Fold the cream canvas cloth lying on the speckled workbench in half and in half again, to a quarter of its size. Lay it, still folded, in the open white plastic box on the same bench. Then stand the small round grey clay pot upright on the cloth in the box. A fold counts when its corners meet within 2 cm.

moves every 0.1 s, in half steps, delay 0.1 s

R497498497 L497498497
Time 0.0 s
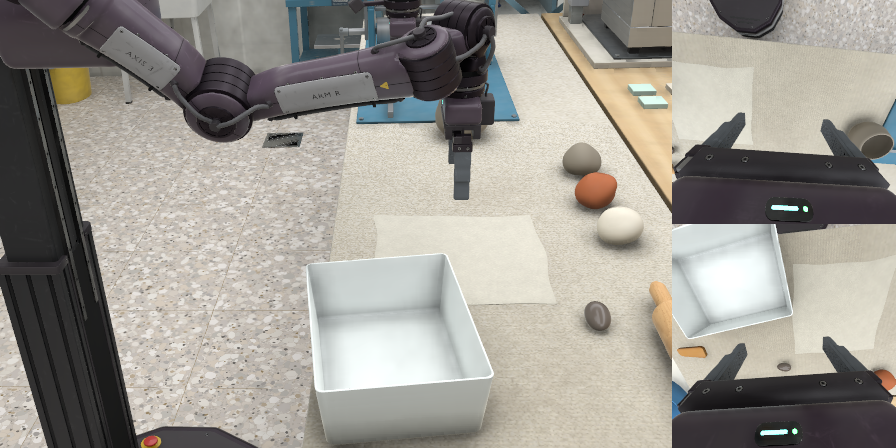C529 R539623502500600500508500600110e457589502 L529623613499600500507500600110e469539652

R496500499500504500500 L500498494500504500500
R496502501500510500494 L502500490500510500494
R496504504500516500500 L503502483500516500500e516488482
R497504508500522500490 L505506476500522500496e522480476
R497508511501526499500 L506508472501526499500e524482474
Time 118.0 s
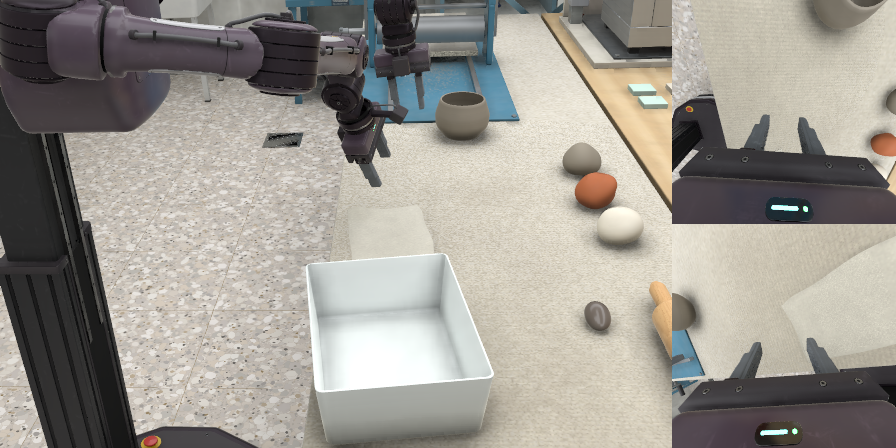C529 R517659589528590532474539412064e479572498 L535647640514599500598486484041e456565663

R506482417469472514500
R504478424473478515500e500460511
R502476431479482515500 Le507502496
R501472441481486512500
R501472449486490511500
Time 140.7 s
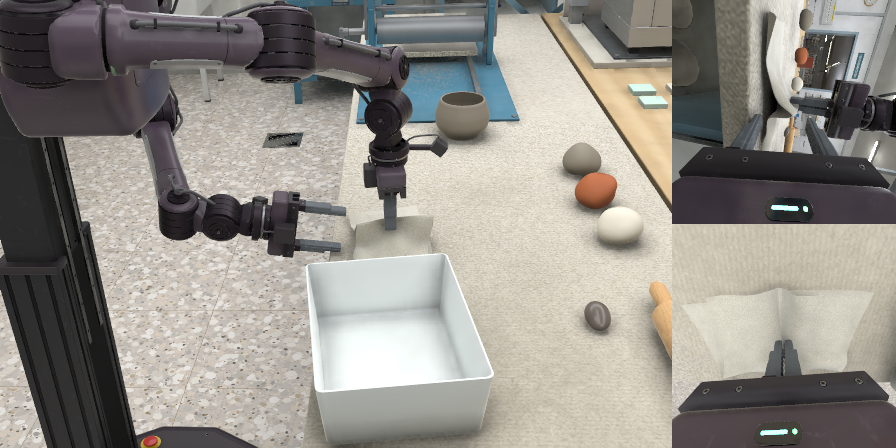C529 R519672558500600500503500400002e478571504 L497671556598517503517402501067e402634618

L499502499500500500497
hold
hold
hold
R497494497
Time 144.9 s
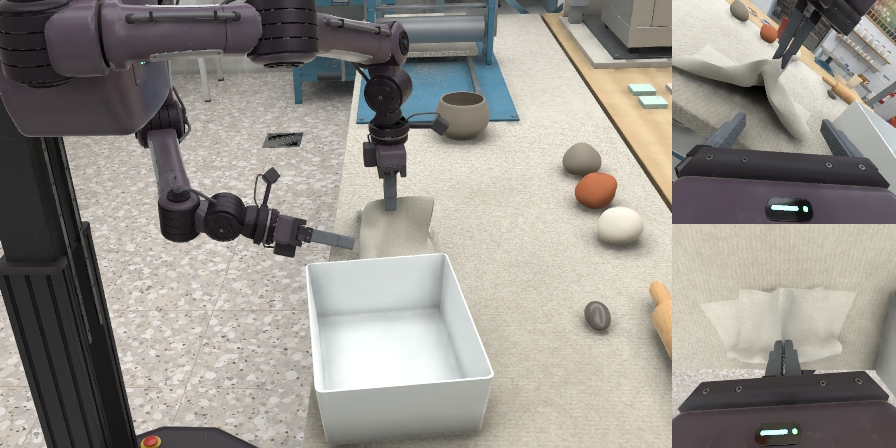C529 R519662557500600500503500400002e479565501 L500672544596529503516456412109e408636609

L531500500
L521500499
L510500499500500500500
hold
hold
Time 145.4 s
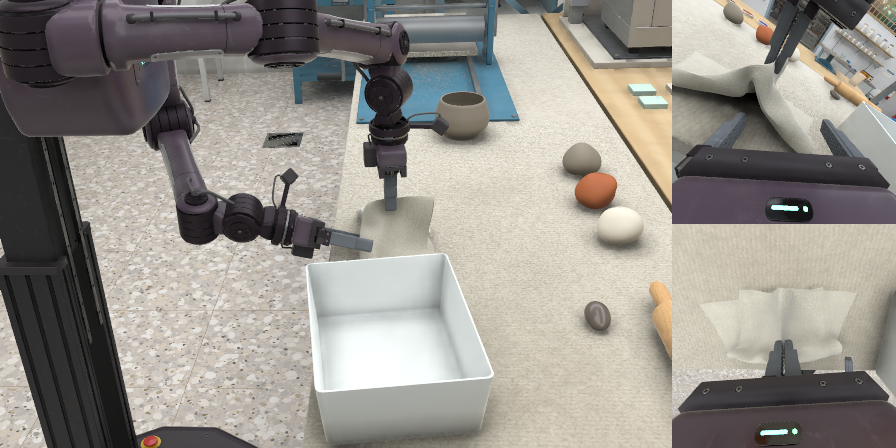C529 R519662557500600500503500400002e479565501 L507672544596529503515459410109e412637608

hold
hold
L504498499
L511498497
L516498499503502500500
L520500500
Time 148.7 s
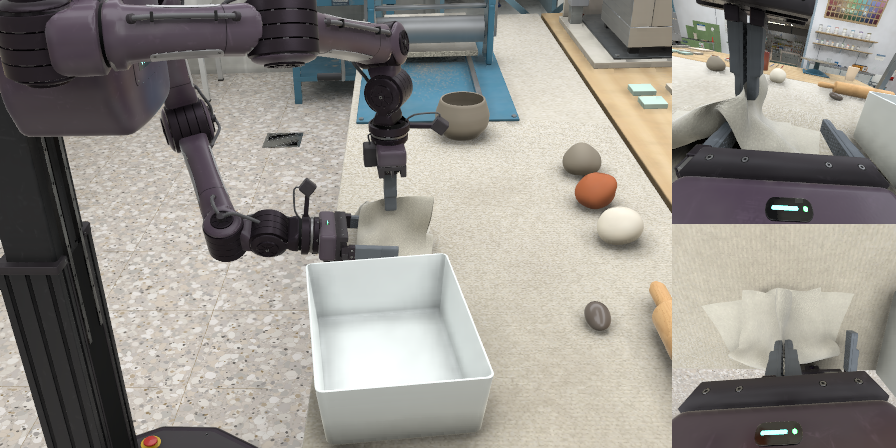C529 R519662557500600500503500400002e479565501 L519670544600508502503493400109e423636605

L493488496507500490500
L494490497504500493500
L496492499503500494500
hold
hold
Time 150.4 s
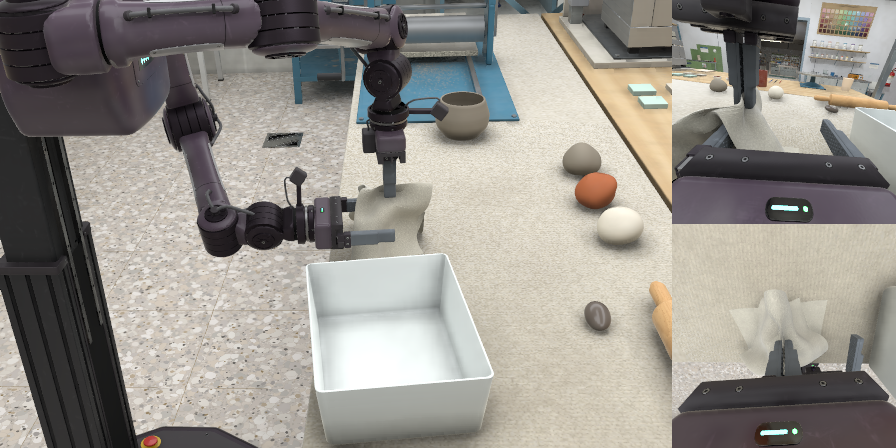C529 R518655558500600500503500400002e480561499 L518660544600500503503498400109e423636606

R499478499 L499474501
R499478499e499480504 L500474500
R499478499 L499476499
R499480499e497480506 L499478499
R497484497 L499482499
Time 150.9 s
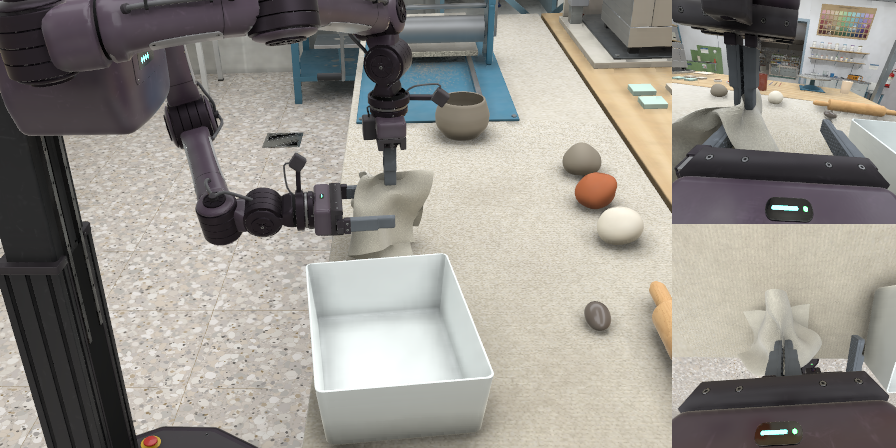C529 R519649558500600500503500400002e480557499 L518653544600500503503498400109e424636608

R496488499 L499486499
R496492499 L499490499
hold
hold
hold
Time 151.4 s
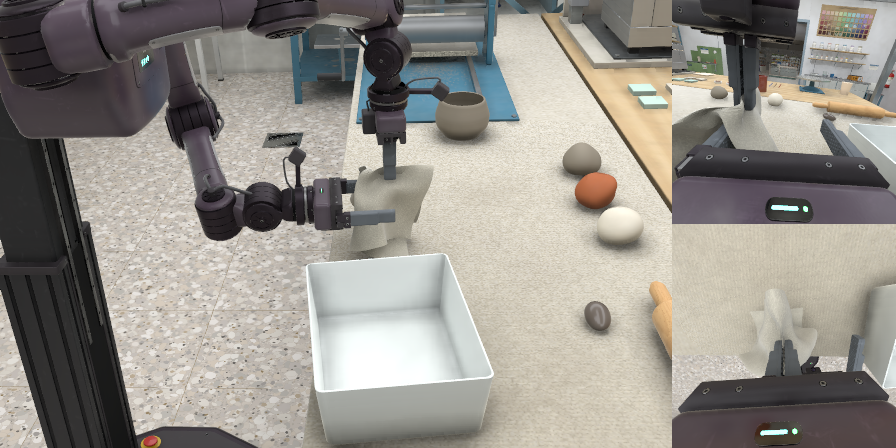C529 R519647557500600500503500400002e479554499 L518651544600500503503498400109e424636609

hold
hold
hold
hold
hold
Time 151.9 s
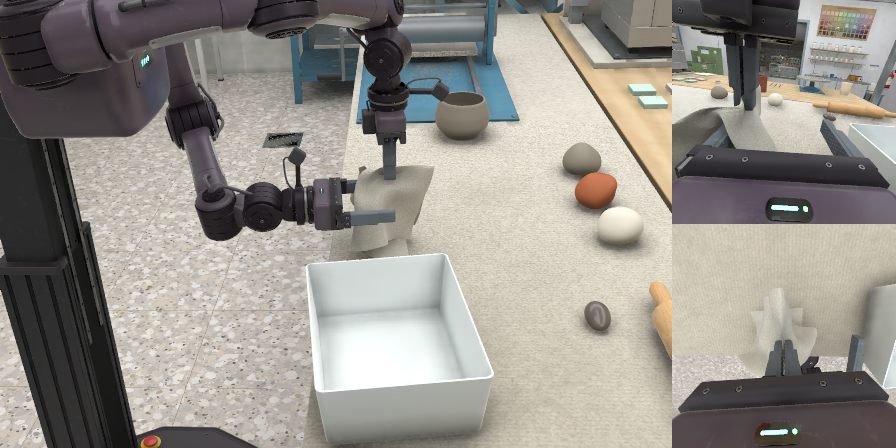C529 R519647557500600500503500400002e479554499 L518651544600500503503498400109e424636609

hold
hold
hold
hold
hold
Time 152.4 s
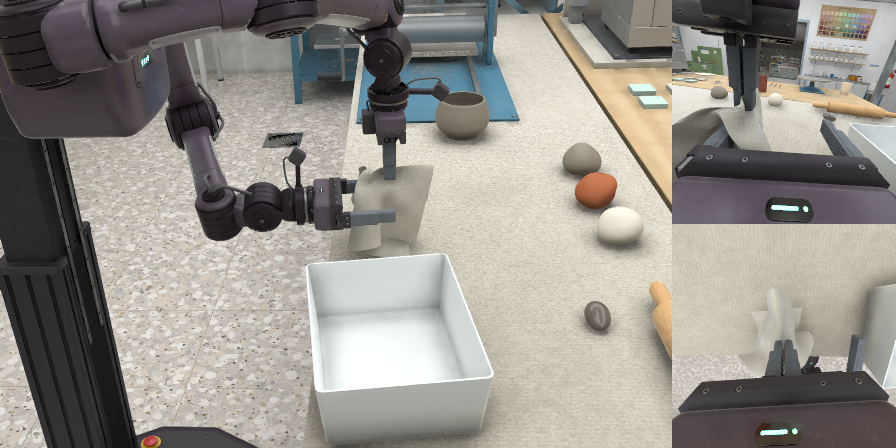C529 R519647557500600500503500400002e479554499 L518651544600500503503498400109e424636609

hold
hold
hold
hold
R497494497 L497492500500500500500e508494500
R497490497 L499488499497500500500
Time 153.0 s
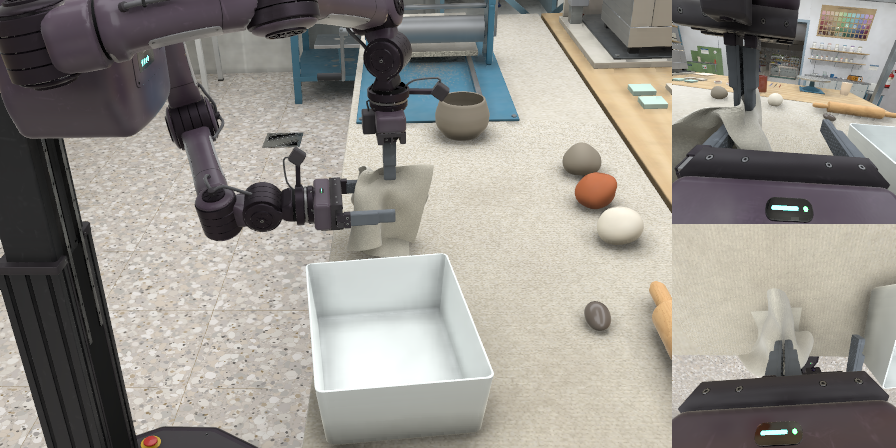C529 R519647557500600500503500400002e479554499 L518651544600500503503498400109e424636609

R497486497 L499482499
R497482497 L499480499497500500500
R497478497e497482503 L500476497496500499500
R499478499 L500472497496500499500e493502498
R499476501e496480507 L499472499494500500500
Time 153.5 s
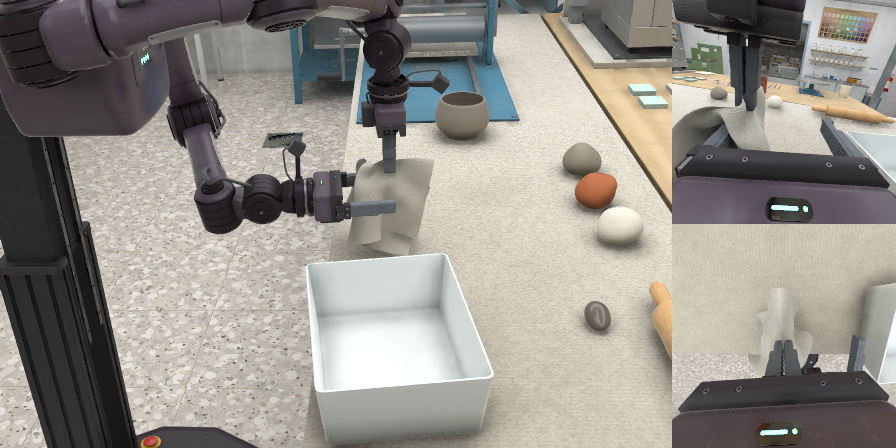C529 R519643557500600500503500400002e479551498 L519647544600500503503495400109e425636609

R496476501 L497472500e489502500
R496476499 L497474497497500500500
R497478497 L497474497496500499500
R499480496 L499476499496500499500
R499484499e496488504 L499482499497500500500
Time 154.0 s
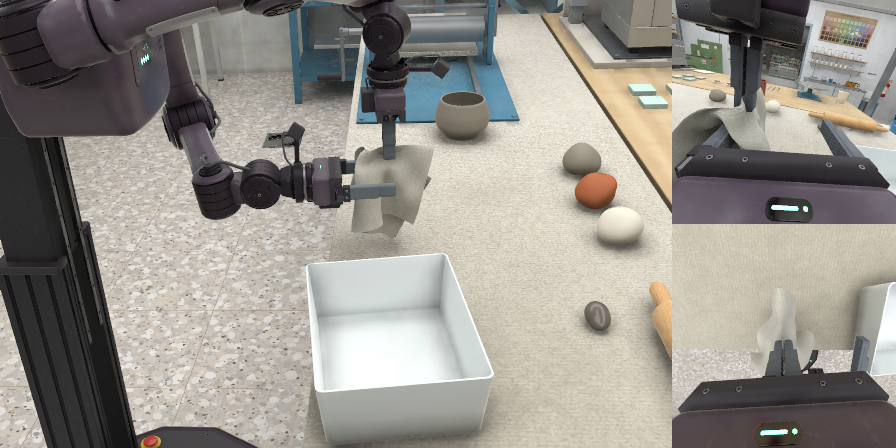C529 R518637557500600500503500400002e478546498 L519640543600500503503490401109e423636609

R497490500 L499486499497500500500
R497494500e497490508 L497488500
hold
hold
R497500497
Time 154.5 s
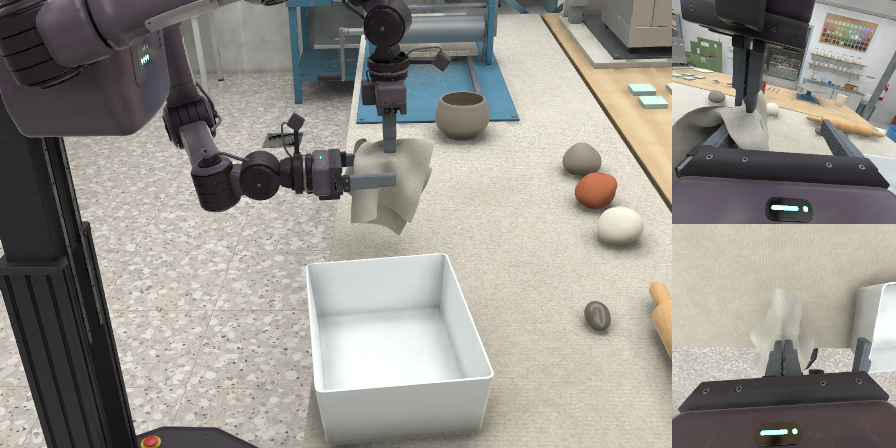C529 R519634557500600500503500400002e477543499 L519636543600500503503488401109e423636609

hold
hold
hold
hold
hold
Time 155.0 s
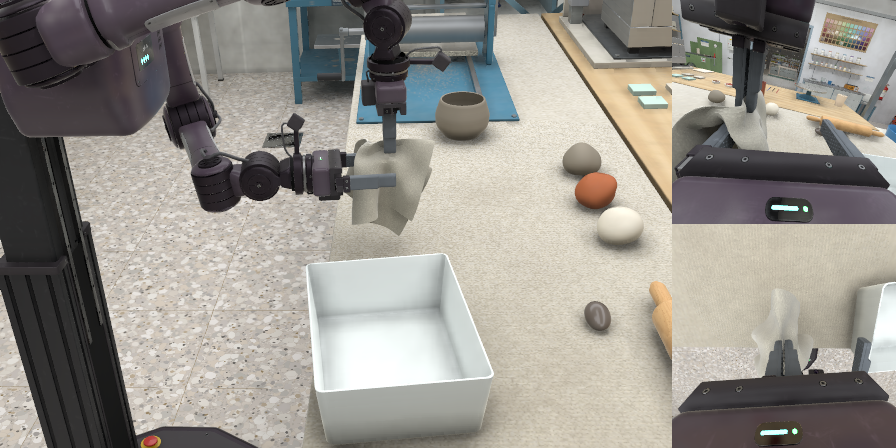C529 R519634557500600500503500400002e477543498 L519636543600500503503488401109e423636609

hold
hold
hold
hold
hold
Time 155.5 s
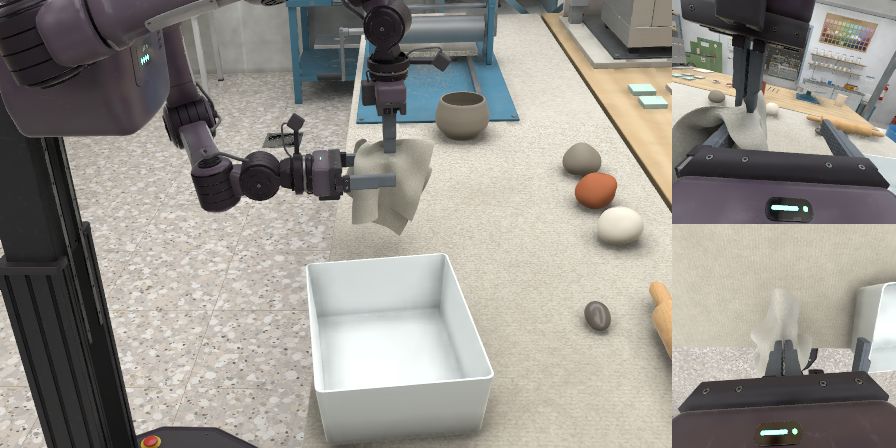C529 R519634557500600500503500400002e477543498 L519636543600500503503488401109e423636609

hold
hold
hold
hold
hold
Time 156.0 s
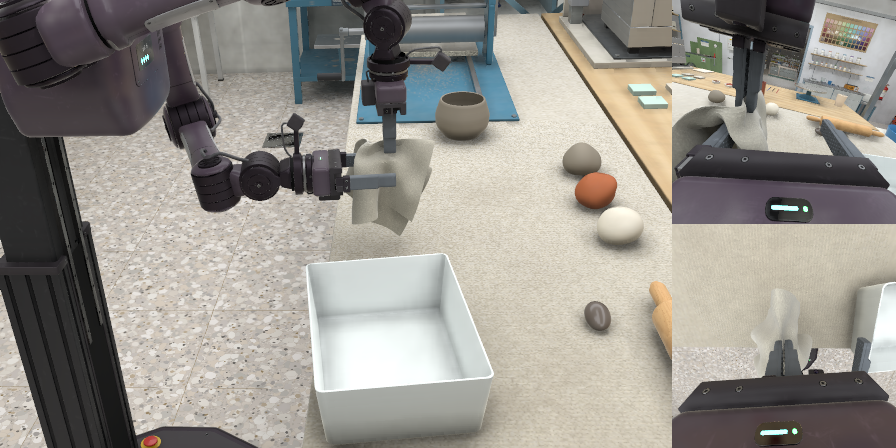C529 R519634557500600500503500400002e477543498 L519636543600500503503488401109e423636609

R497500500 L497498497500500497500
R499500501500500500515 L497498497500500494500
R499500501500500500506 L499498499502500493500
R497500500500500500511 L499498499502500493500
L497498500502500493500
R496498499500500500518 L496498499500500494500
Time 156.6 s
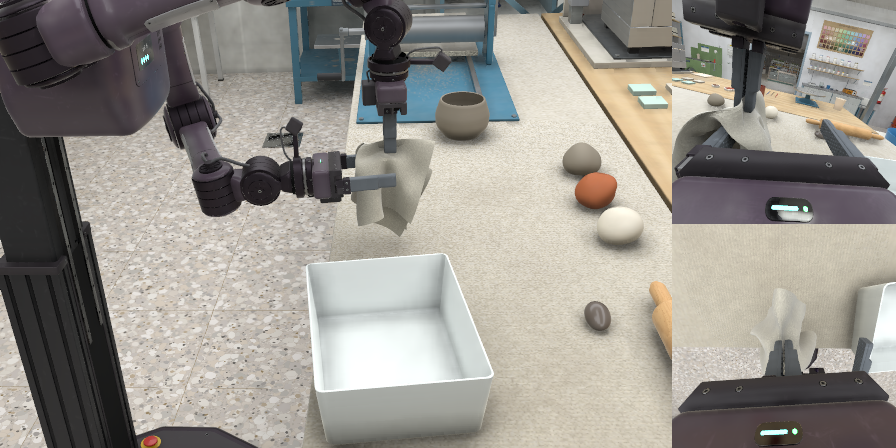C529 R519634558500600500503500400002e477543499 L519636543600495503502488401109e423636609

L497500500500500494500
R499498499500500500508
L499500499500500497500
R497500500500500500508
hold
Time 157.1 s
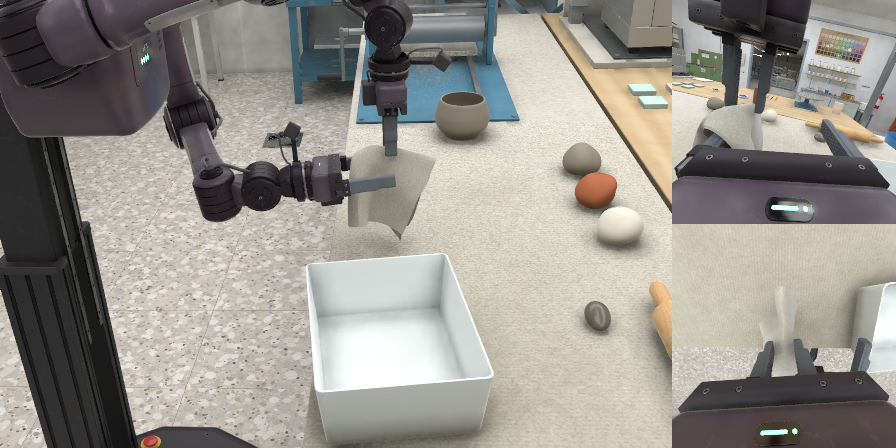C529 R519634558500600500503500400028e477543499 L519637543600491503502487401109e423636609

R496498499501500499508 L497498500
hold
R499498499500500500508
R499498499
hold
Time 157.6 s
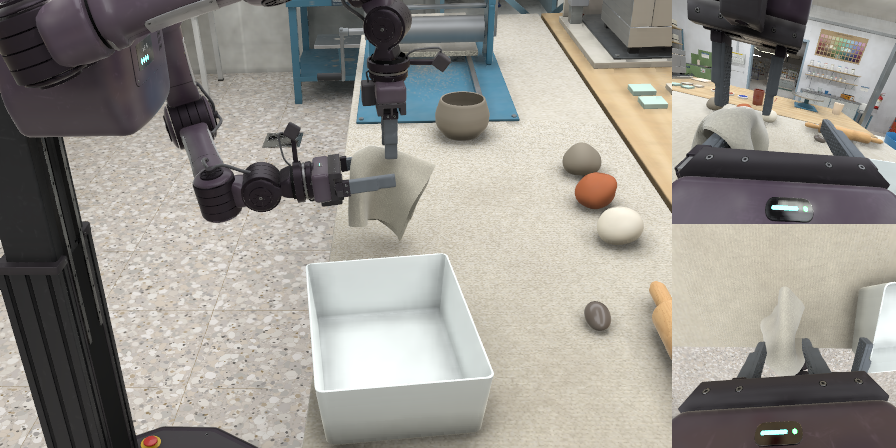C529 R519634558500600500503500400052e477543499 L519637543600491503502487401109e423636609

hold
hold
hold
hold
hold
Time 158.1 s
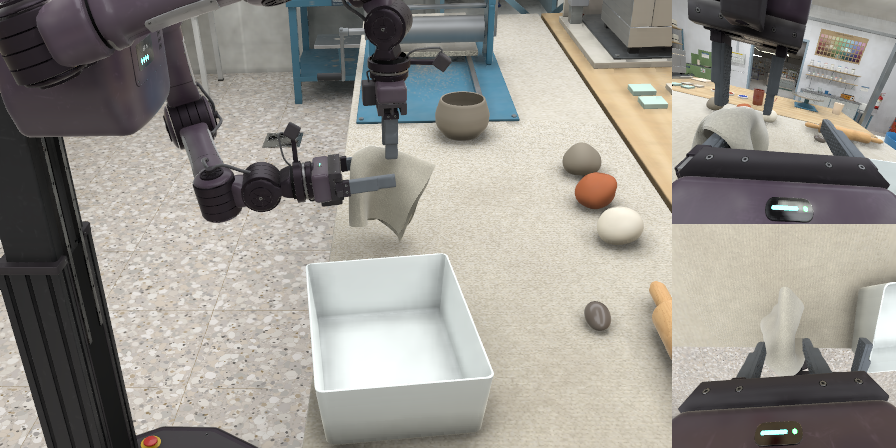C529 R519634558500600500503500400052e477543499 L519637543600491503502487401109e423636609

hold
hold
hold
hold
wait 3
R500500500
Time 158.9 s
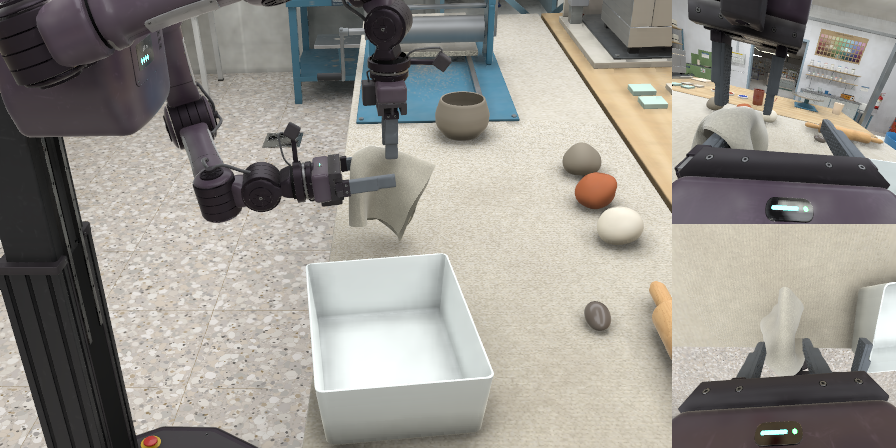C529 R519634558500600500503500400052e477543499 L519637543600491503502487401109e423636609

R503502500
R506506500500502500500
R508508500
R507510499500502500500
R504512499500504500497
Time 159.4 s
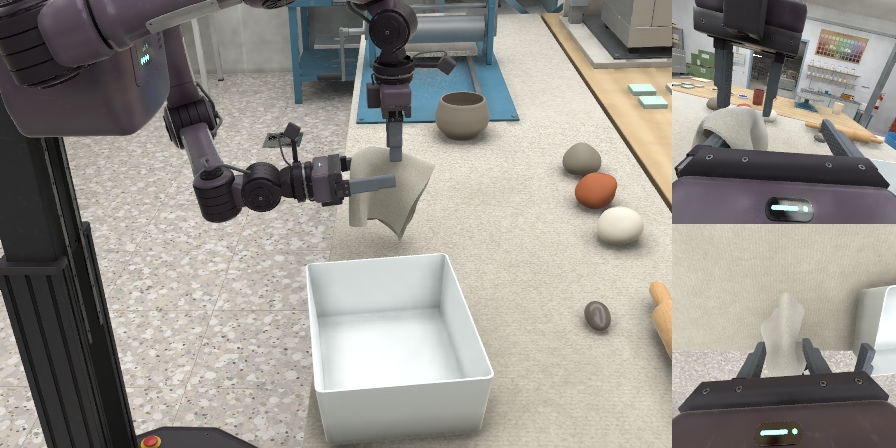C529 R521636558500600500501500400052e477545501 L519637543600491503502487401109e423636609

R501516499500504500507
R499516499501502499505
R499514499500502497500
R497512497
R497510497500502500500
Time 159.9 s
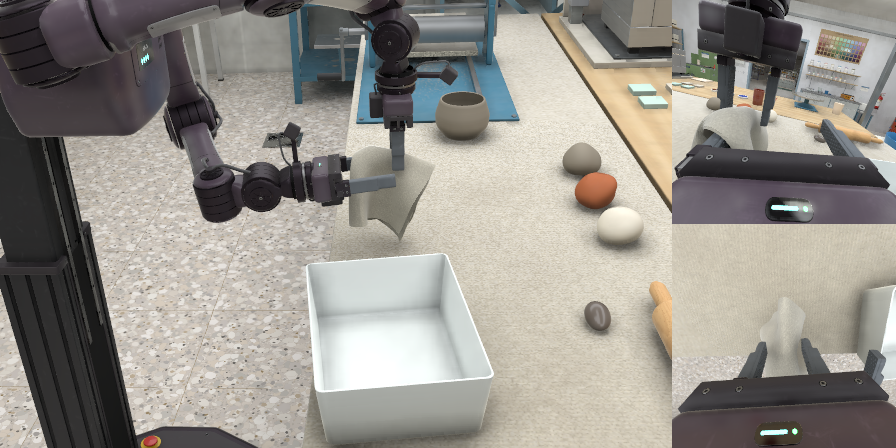C529 R522640558500600500499500400049e478548501 L519637543600491503502487401109e423636609

R499506499
R499502499
hold
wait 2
R497498500500500500503
hold
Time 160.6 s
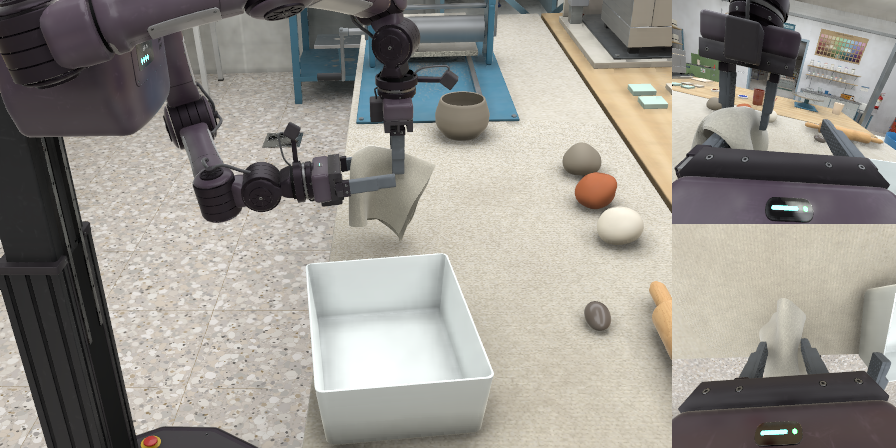C529 R522642558500600500498500400047e478549502 L519637543600491503502487401109e423636609

hold
R497498497500500500496
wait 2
R497500497500500500490
R497500494
R497500494500500500490
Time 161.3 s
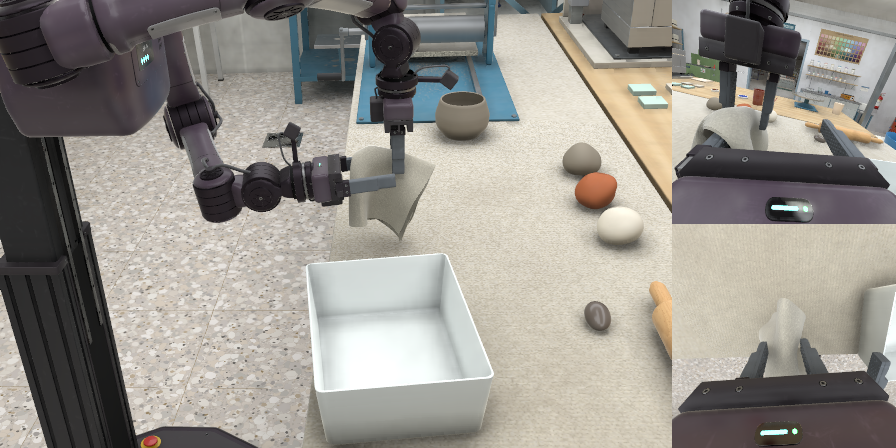C529 R522642558500600500498500400040e478549502 L519637543600491503502487401109e423636609

R497498497500500500493
hold
hold
R496498499501500499494
hold
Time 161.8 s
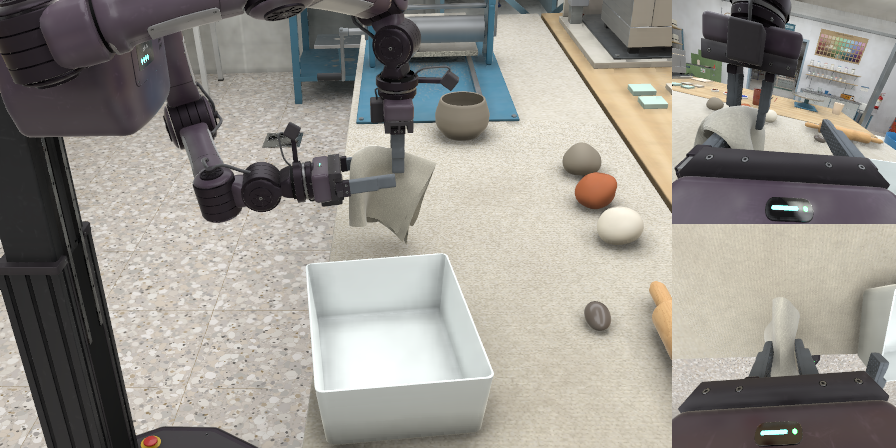C529 R522642557500600500498500400030e478549501 L519637543600491503502487401109e423636609

R497498497500500500490
R499498499500500500490
hold
hold
R497500497500500500495
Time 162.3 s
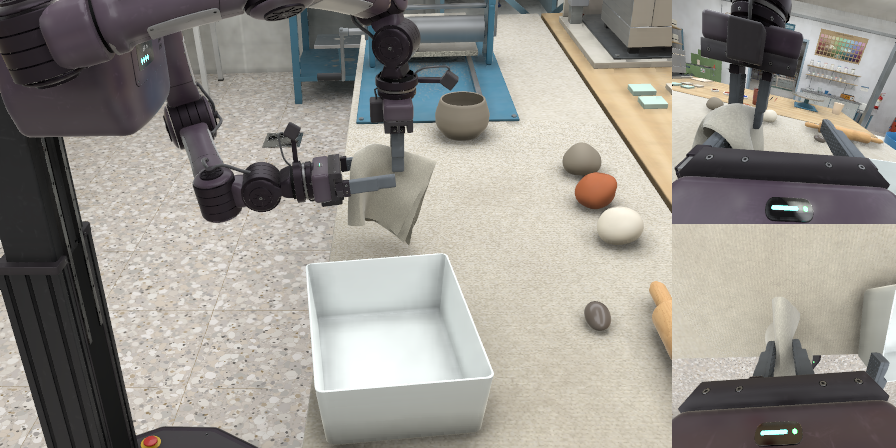C529 R522642557500600500498500400023e478549501 L519637543600491503502487401109e423636609

hold
R497500497500500500492
hold
hold
R496500496499500499495
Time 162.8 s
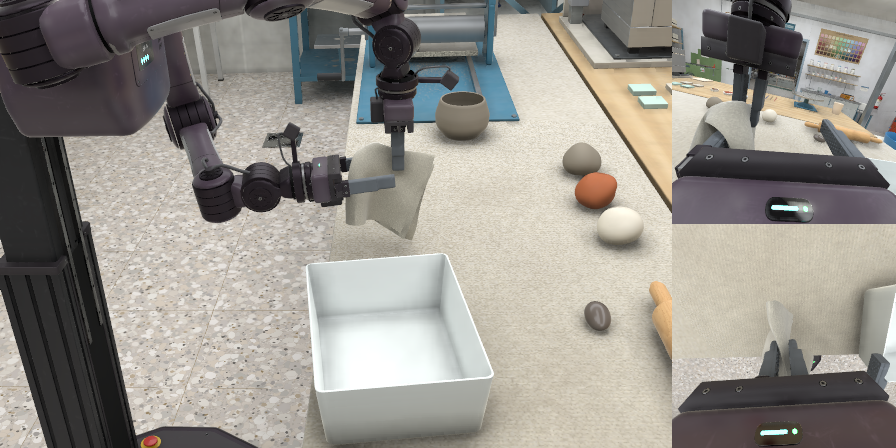C529 R522642557500600501498501400013e478549501 L519637543600491503502487401108e423636609

R496500496499500499495
R494500500
hold
hold
hold
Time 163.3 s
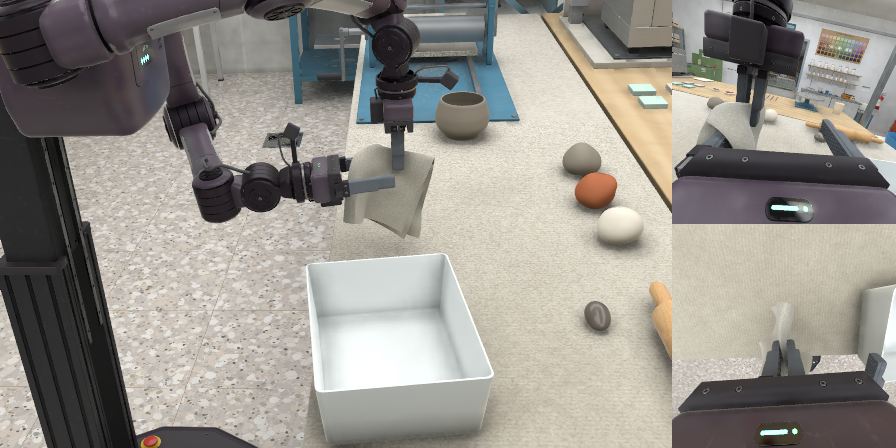C529 R522642557500600500498500400008e478548501 L518637543600491503502487401109e423636609

hold
hold
hold
hold
hold
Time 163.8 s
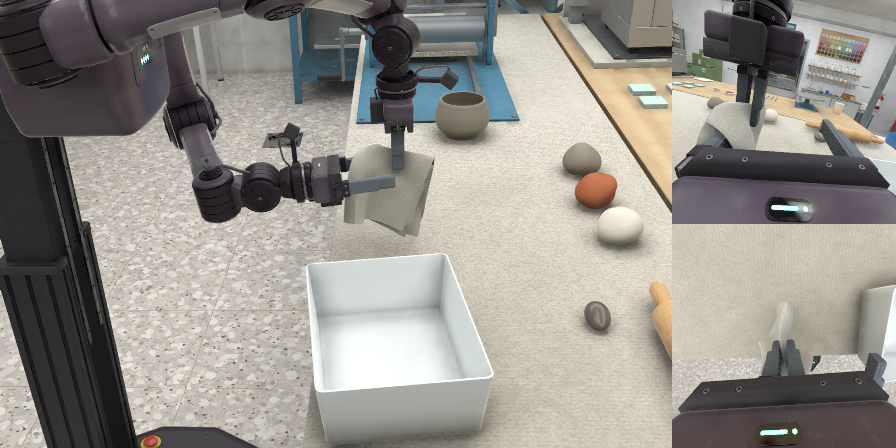C529 R522642557500600500498500400008e478548501 L518637543600491503502487401109e423636609

hold
hold
hold
hold
hold
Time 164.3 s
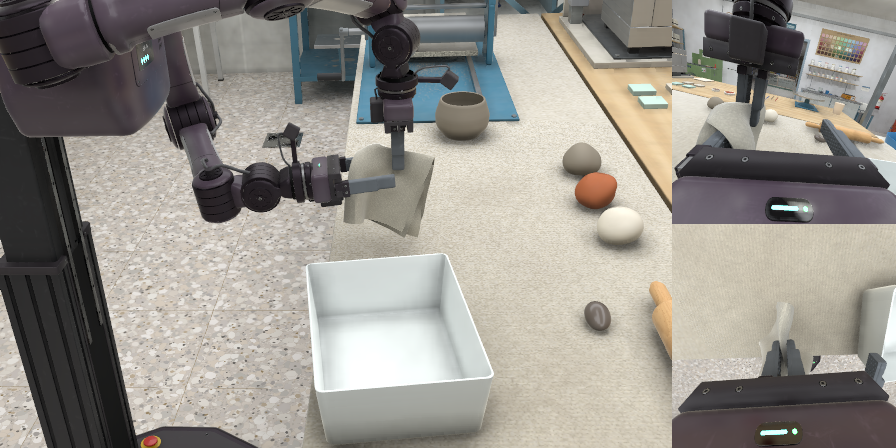C529 R522642557500600500498500400008e478548501 L518637543600491503502487401109e423636609

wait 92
L496498499
L493498498
L490500498501502501500
L487504498e486502500
R497498500500500500495 L486504497
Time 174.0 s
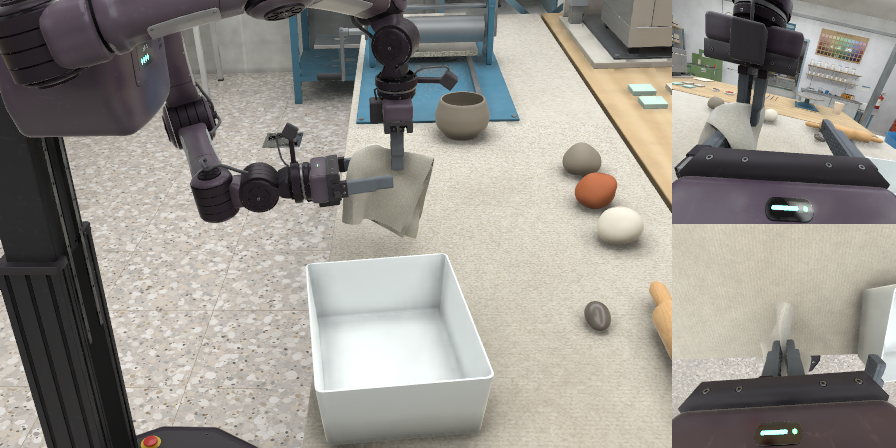C529 R522642557500600500498500400007e478549501 L518637543600492503502488401109e423636609

L486504497e479502493
L486506497500500503500
L483508497
L483504497
L484504498
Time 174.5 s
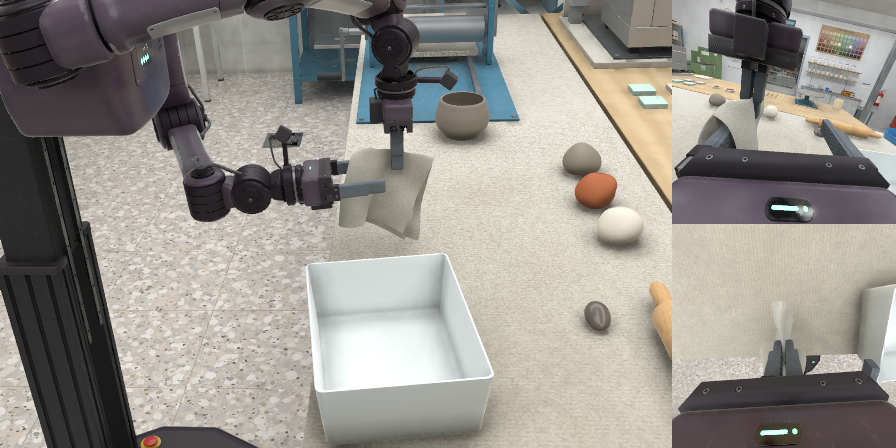C529 R522642557500600500498500400004e478549501 L514639543600493503502488401109e417637609

L487504498
L489504500500500503500e485500496
L492502500
L493500498e483502494
hold
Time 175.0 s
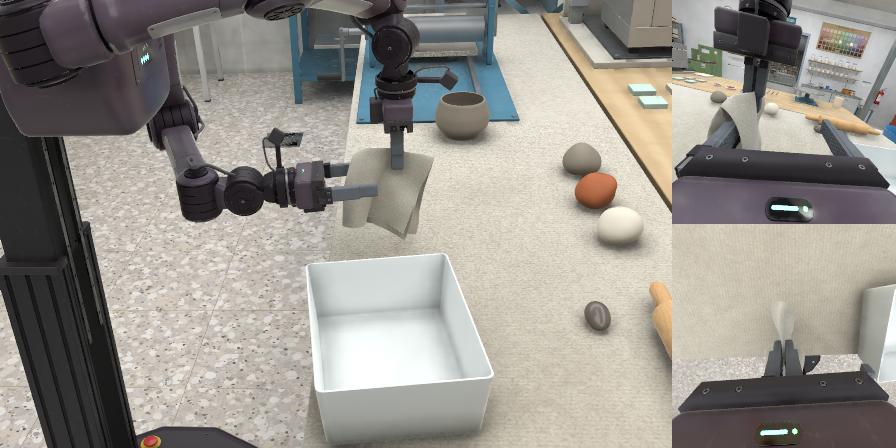C529 R522642557500600500498500400004e478548501 L511640543600495503502488401109e414637608

hold
R499498499
hold
hold
hold
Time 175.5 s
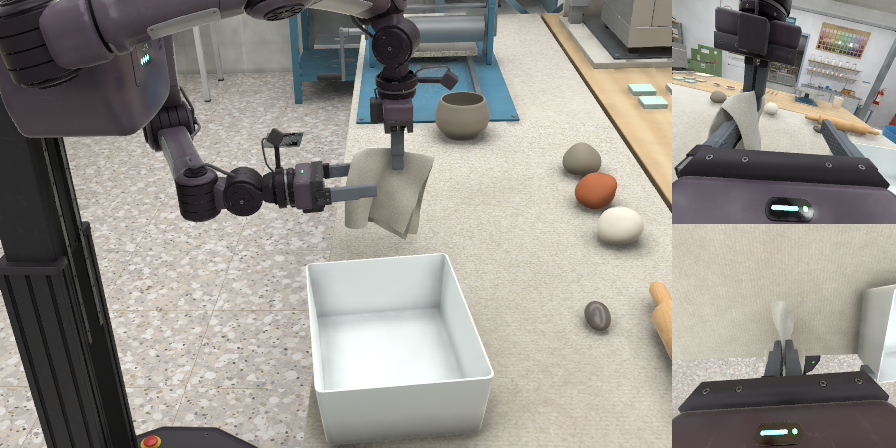C529 R522642557500600500498500400004e478549501 L511640543600495503502488401109e412637608

hold
L484500498497500500500
L472500497496500501500
L459500498494500503500
L449500499493500504500e459496501
L449500499491500506500e445494498
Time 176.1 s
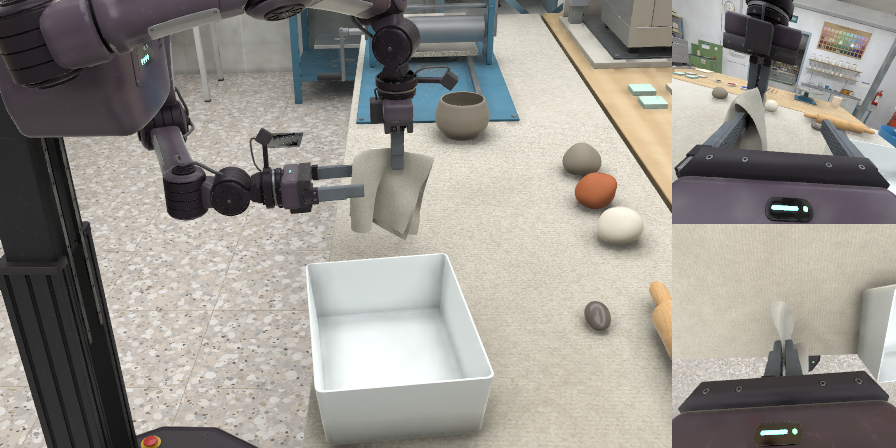C529 R522642557500600500498500400004e478549501 L505641543600497503502484401109e409637608

L455500502489500505500
L459498512487502507500
L464496523486504511493
L471494539484506512500
L477494553483508514488
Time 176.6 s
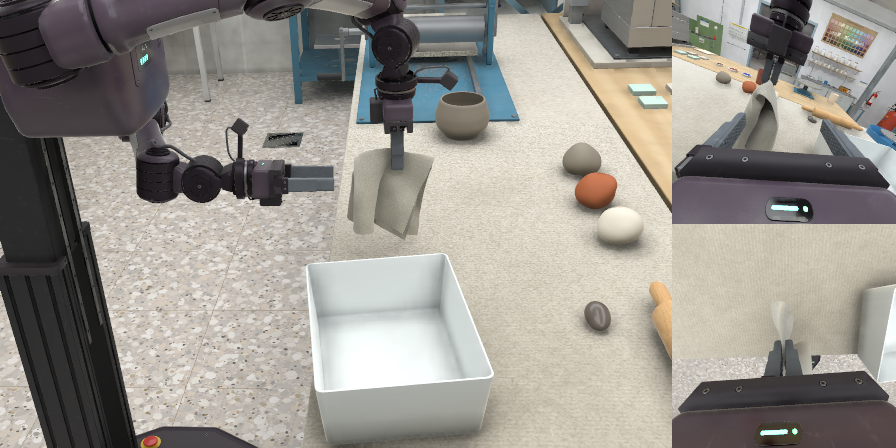C529 R522642557500600500498500400004e478549501 L493640546600505500502473404109e398634613

L481494563486512514500
L486494563490512515496
L493498556494514514500
L499500551497516511496
L505500548498518510500
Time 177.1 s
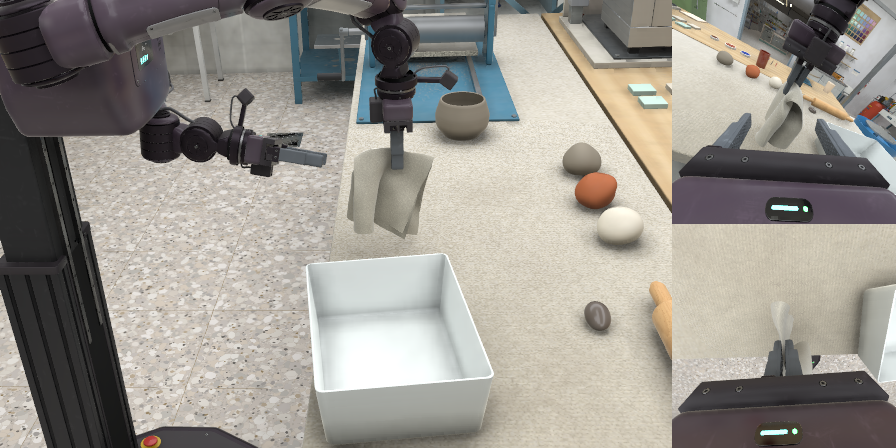C529 R522642557500600500498500400004e478549501 L490640563597519487495463407089e396625638

L508498545500522508496
L509496544500524508500
L512496544498526510497
L515496544498526510500
L516498546498526510497
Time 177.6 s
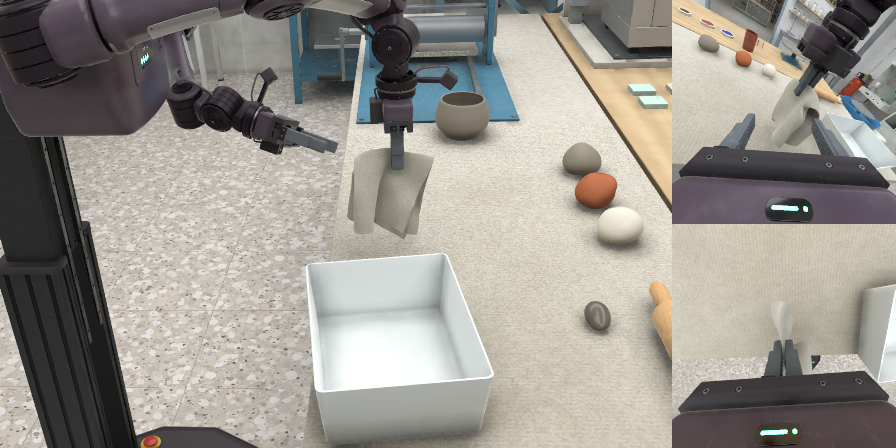C529 R522642557500600500498500400004e478549501 L494639576590527466478460411082e407601665

L515498544498526507500
L512498544499524504496
L513498543500524506500
L515502544501524504497
L518504544503524503500
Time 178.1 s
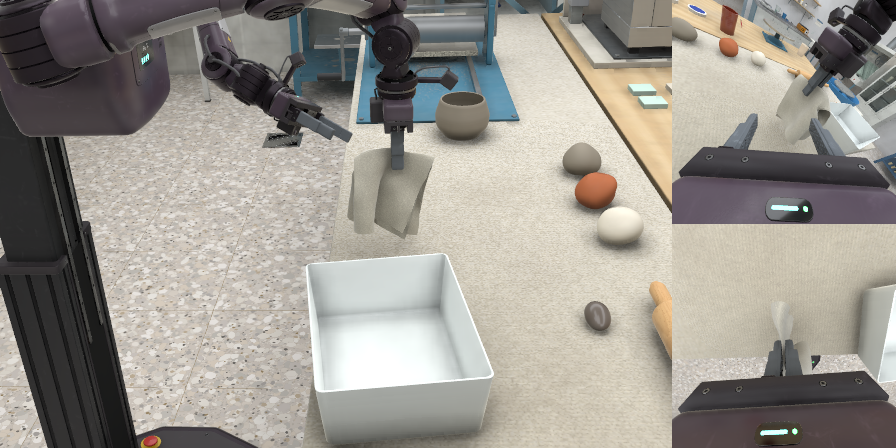C529 R522642557500600500498500400004e478549501 L499639589577532445460458419072e421567676

L522506543504524501497
L525508543504522501500
L525510540506522500500
L525508534507520499500
L521506527506518500496
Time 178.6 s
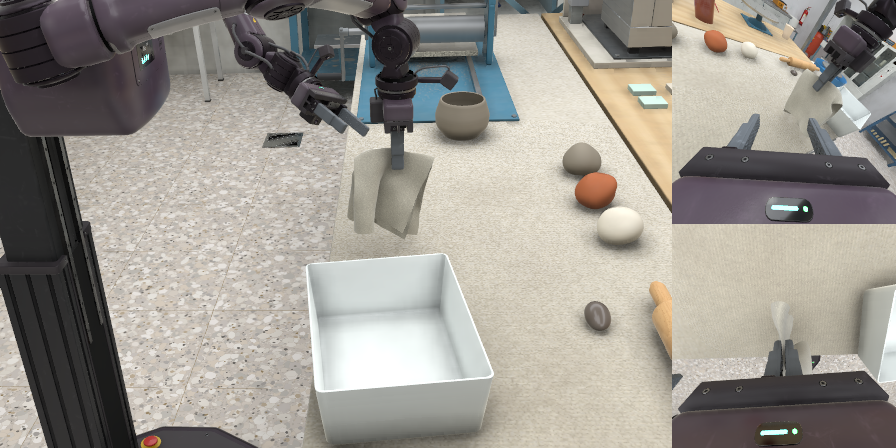C529 R522642557500600500498500400004e478549501 L506642601563536431444460427069e425555675

L515504521503514500500
L510502516501508499500
hold
L500498500
hold
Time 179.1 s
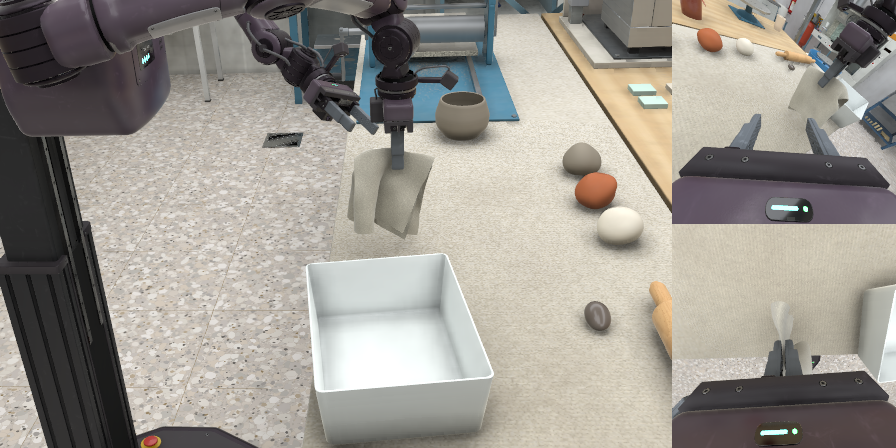C529 R522642557500600500498500400004e478549501 L509643606557537427437462432065e424557675

hold
hold
hold
L496498496
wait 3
R496498487
R495496474
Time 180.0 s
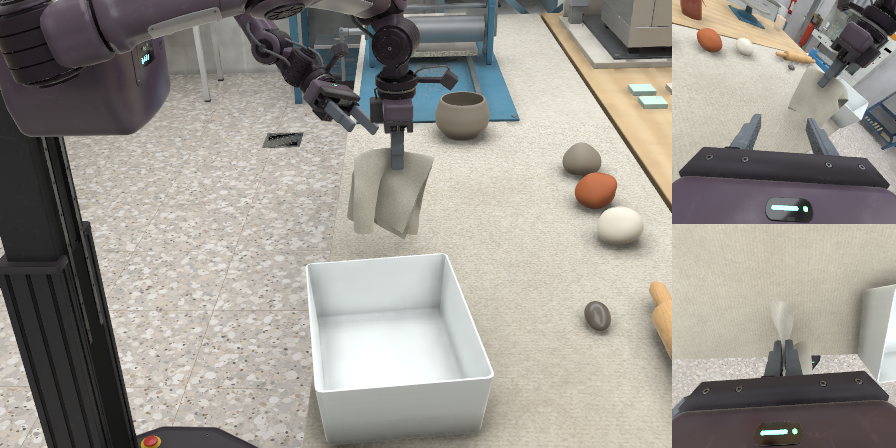C529 R522642557500600500498500400004e478549501 L509643605557537427438462432065e424557675

R495496463
R495498455
R494500450
R492500452
R494500453
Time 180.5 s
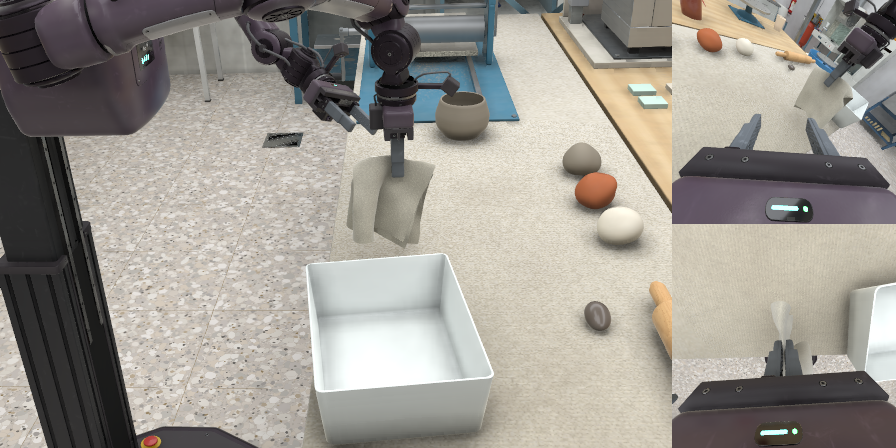C529 R521642548500600500498500400004e479547491 L509643605557537427438462432065e424557675

R494498453
R495498452
R497500450
R495502452500500497500e495492466
R494506456
